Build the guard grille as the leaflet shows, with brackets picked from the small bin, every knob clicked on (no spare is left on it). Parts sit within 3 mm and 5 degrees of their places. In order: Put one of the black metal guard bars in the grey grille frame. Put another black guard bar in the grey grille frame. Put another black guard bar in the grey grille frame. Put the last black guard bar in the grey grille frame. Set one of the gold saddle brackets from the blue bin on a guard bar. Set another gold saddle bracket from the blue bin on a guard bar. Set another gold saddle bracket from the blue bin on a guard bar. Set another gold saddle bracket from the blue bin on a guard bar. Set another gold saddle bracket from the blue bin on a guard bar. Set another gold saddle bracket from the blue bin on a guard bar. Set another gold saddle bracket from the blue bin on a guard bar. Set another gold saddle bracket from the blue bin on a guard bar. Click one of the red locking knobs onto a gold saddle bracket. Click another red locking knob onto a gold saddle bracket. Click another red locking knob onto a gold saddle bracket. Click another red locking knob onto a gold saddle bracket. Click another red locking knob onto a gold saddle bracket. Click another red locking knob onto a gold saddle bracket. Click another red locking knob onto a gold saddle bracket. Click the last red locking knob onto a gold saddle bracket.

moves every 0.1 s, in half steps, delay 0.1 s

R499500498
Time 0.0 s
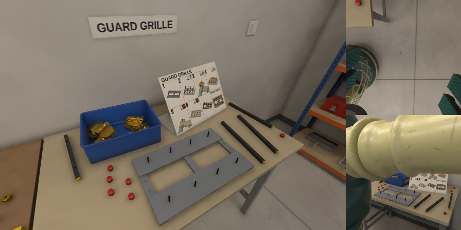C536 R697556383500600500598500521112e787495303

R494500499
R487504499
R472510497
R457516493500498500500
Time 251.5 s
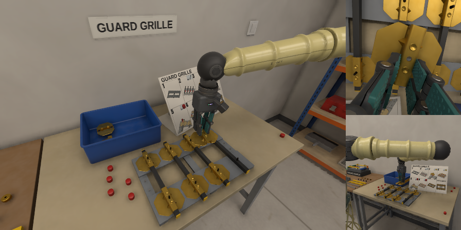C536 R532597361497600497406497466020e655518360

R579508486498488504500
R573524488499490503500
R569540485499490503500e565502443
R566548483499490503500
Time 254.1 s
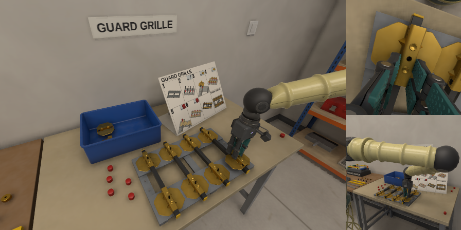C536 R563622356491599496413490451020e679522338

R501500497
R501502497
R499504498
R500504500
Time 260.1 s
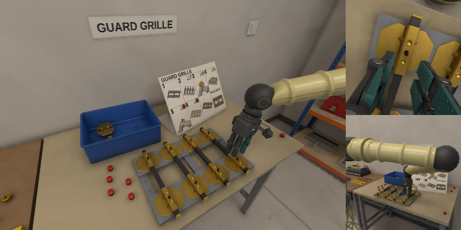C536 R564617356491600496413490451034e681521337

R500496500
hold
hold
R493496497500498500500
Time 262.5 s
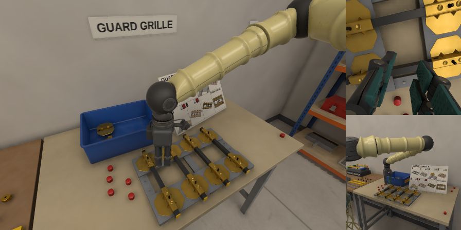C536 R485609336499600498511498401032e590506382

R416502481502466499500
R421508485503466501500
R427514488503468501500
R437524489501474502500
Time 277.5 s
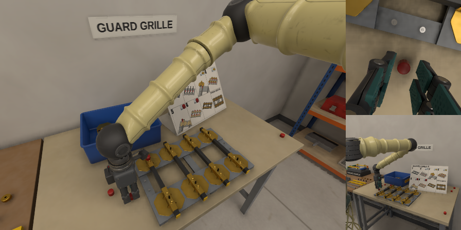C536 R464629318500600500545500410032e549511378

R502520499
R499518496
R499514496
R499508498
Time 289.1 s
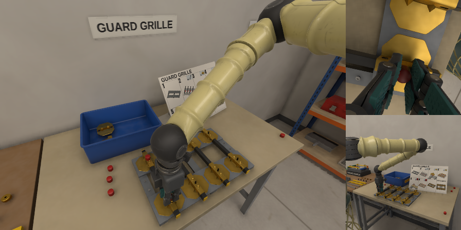C536 R497624313500600499545499410016e578511383

hold
hold
hold
hold
hold
R501494502
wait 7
R500500500500500500500
hold
hold
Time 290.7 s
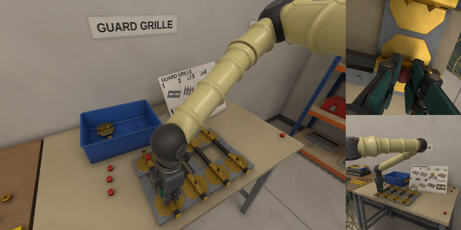C536 R497624313500600499544499410016e578511383

hold
hold
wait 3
R500500500500500500516
hold
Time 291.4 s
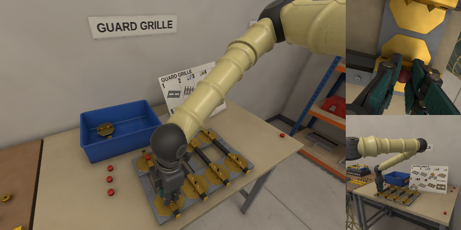C536 R497624313501600498544498410021e578511383

hold
hold
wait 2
R500488500503500501500
R500476500
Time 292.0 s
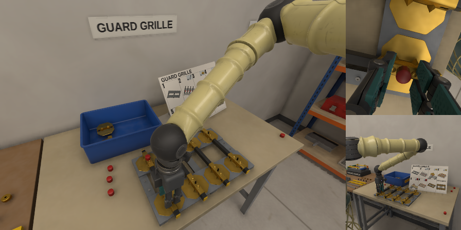C536 R497623313500600499544499410033e578510383

R493466500
R481462503
R455464508
R430472510
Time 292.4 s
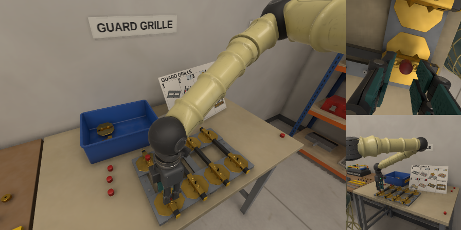C536 R494617313500600500544500410033e577507383

R413482509
R408490510e425494492
R408498513
R408506517501500502500
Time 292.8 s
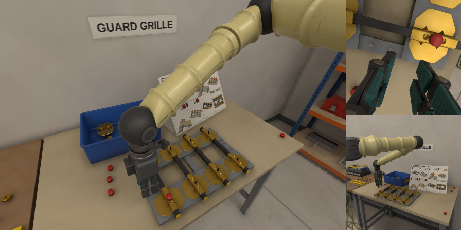C536 R476613316501600500544499410033e561505381

R405506519
R408508517
R426516511e442510485
R444526506
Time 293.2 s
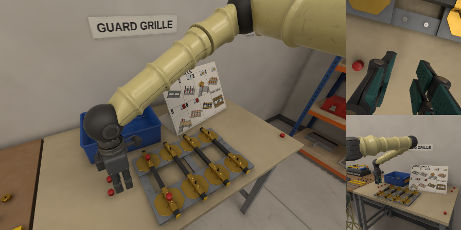C536 R454616320501600500544500410033e545505377

R462536504
R473542506
R480540506
R486534504
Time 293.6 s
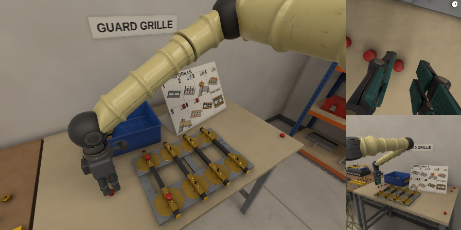C536 R448623321500600500544500410033e538509375

R493526500
R501524497
R502520499
R500518500
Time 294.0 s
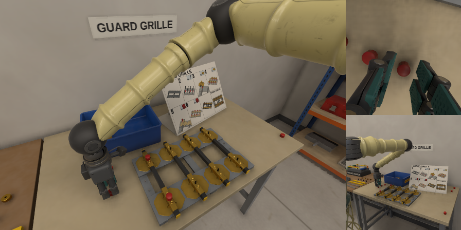C536 R446630321500600500544500410033e535511374

R499514498
R499512498
R499508498
hold
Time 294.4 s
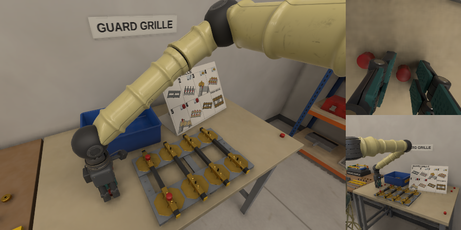C536 R446633321500600500544500410033e534513374

hold
R502500499
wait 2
R499500498500500500468
hold
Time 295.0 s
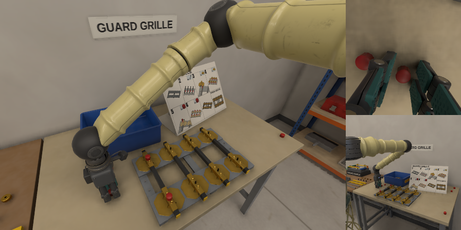C536 R446633321500600500544500410029e534513374

hold
hold
hold
hold
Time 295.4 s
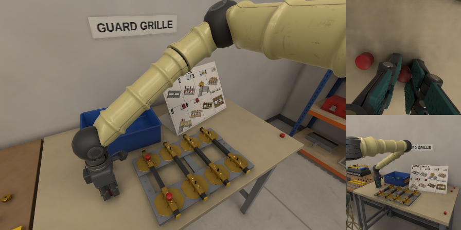C536 R446633321500600500544500410017e534513374

R502492499
R502482499
R502466499e513488506
R504452499
R512440500
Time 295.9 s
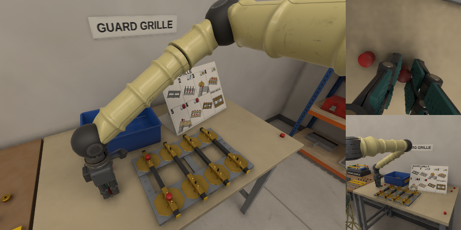C536 R447628321500600500544500410017e537510375

R523436502
R545442499
R567454499e568482520
R579472503
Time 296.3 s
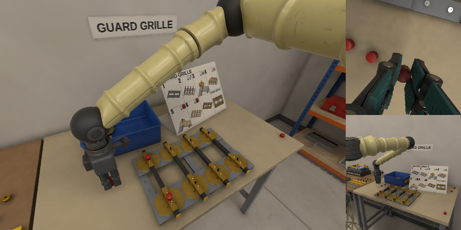C536 R456614321499600500544501410017e548504378

R583488506
R586498503
R587500501e583512513
R585498502
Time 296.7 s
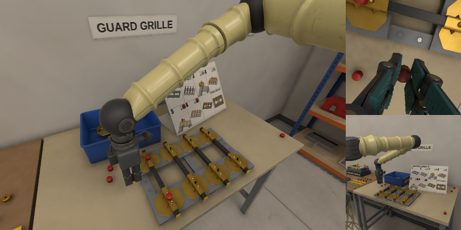C536 R472613322499600500544500410017e566504382

R587498505
R588498507
R590500506
R590500506
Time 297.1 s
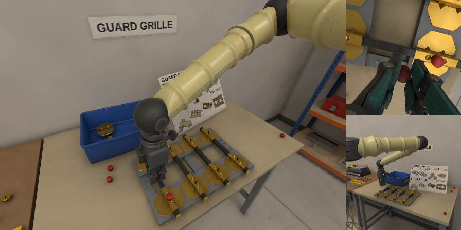C536 R494612324499600500544500410017e587506383

R587500505
R580500505
R572502503
R556508501
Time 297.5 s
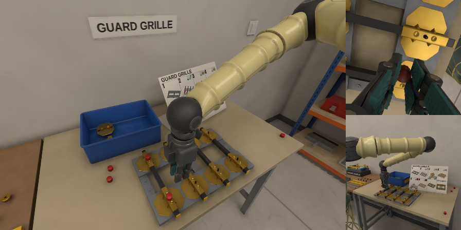C536 R510613325499600500544500410017e609510380

R539516501
R529520500
R524518501
R519512500
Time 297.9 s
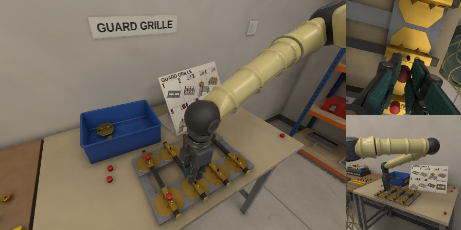C536 R519616325500600500544500410017e616512378

R513508498
R505508497
R499510498
R497510499
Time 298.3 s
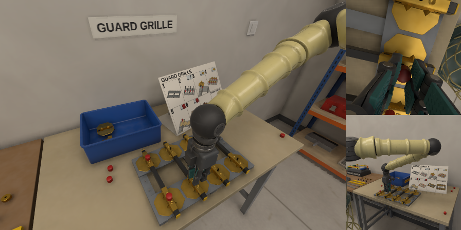C536 R520619325500600500544500410017e617512378

R500508500
R502506499
R501504497
R499504498
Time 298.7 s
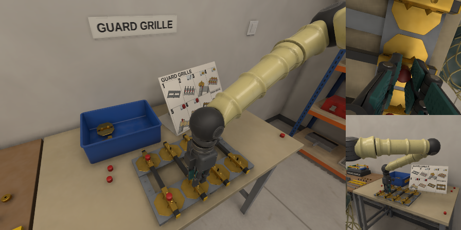C536 R521620325500600500544500410017e616512378

hold
R499500498
hold
hold
hold
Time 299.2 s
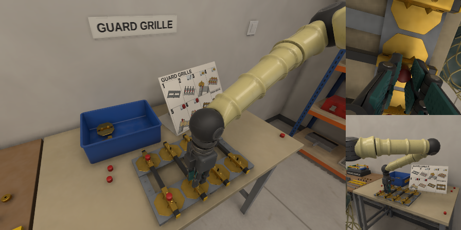C536 R520621325500600500544500410017e616512378

hold
R500500500
hold
R499502498
R499504498
R500506500
R500506500
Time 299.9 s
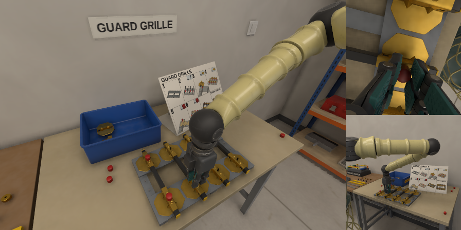C536 R520622325500600500544500410017e615512378

R500506500
R500508500
R500508500
R499508498
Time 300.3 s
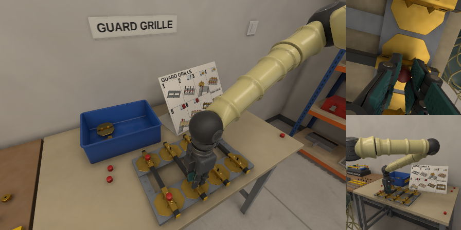C536 R520623325500600500544500410017e614512379

R500506500
R500506500
hold
R500506500
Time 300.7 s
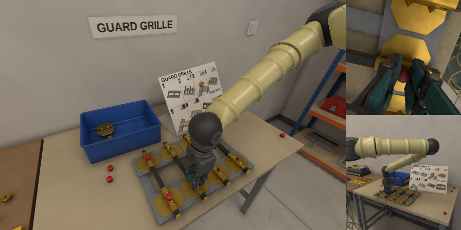C536 R520624325500600500544500410016e613512379

hold
R500508500
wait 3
R500506500
R500504500
R500502500
R500500500
R500498500
R500496500
hold
hold
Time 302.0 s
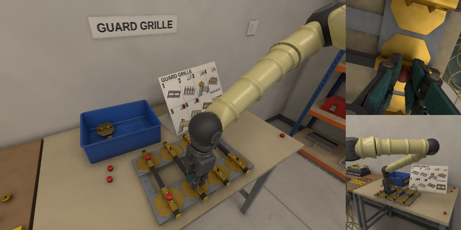C536 R520624325500600500544500410016e613512379

hold
hold
hold
hold
R500500500
hold
R500500500500500500500
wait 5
R500500500500500500516
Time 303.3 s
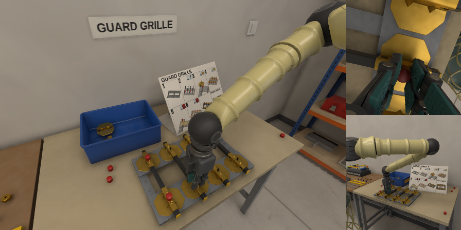C536 R520624325500600499544499410016e613512379

hold
hold
hold
hold
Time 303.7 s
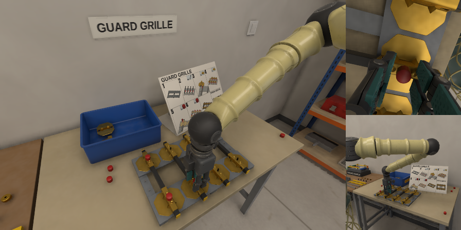C536 R520624325500600499544499410033e613512379

hold
R499488498503500501500
R499476498
R490466499
R475460502
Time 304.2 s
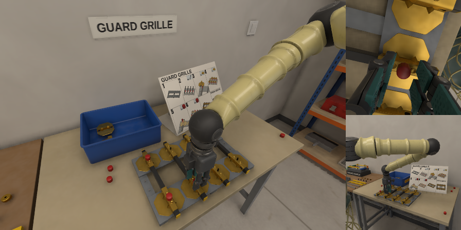C536 R519620325500600500544500410033e615512379

R447464504
R421472507
R407486508
R406496509
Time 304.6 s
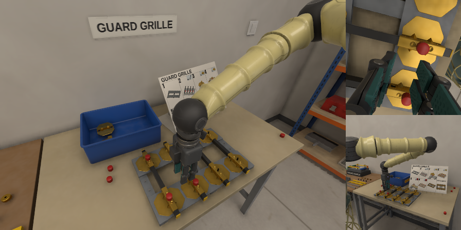C536 R502614327500600500544500410033e600508382

R406500509
R403500509e402488504
R401502510
R398504509
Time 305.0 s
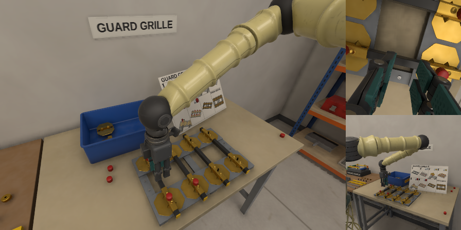C536 R483614329501600500544500410033e577504383

R399504507
R399502507
R400500511e416502486
R404502515
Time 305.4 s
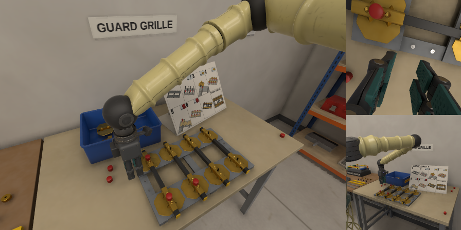C536 R461615331501600500544500410033e556502380

R417508512
R432516506
R449530502
R462540501
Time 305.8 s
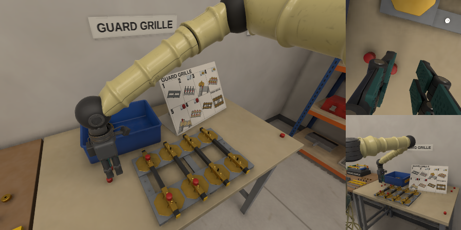C536 R446619333501600500544500410033e542504376

R473542503
R481538503
R491530501
R499524498
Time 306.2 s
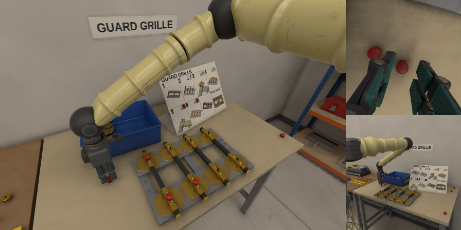C536 R441628334500600500544500410033e536508374

R502520499
R502522499
R500518500
R499514498
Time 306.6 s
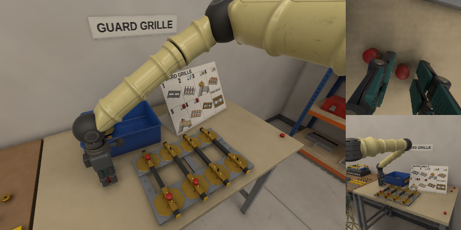C536 R441632334500600500544500410033e534510374

R499508498
hold
R499500498
hold
hold
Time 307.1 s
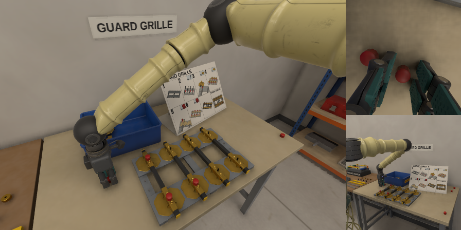C536 R441633334500600500544500410033e534510373

hold
R502500499500500500468
hold
hold
hold
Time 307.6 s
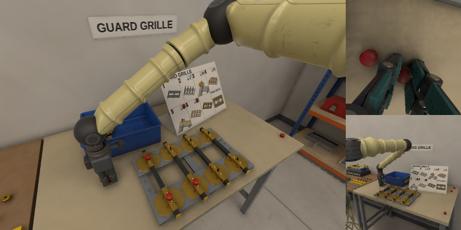C536 R441633334500600500544500410016e534511374

R499498498
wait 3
R500492500
R500482500
R498468501e513492506
R499454503
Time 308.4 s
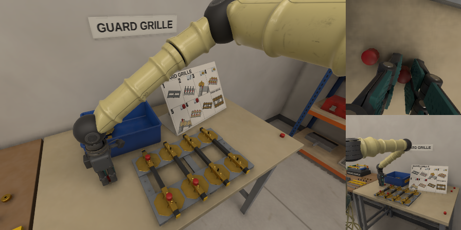C536 R441631334500600500544500410016e535509374

R509444506
R519438511
R538442521
R558454529
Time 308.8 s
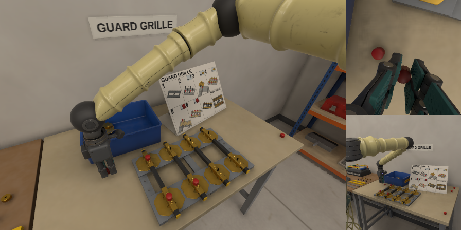C536 R444618336500600500544500410016e544503377

R570472533
R574486535
R579496537
R582498537
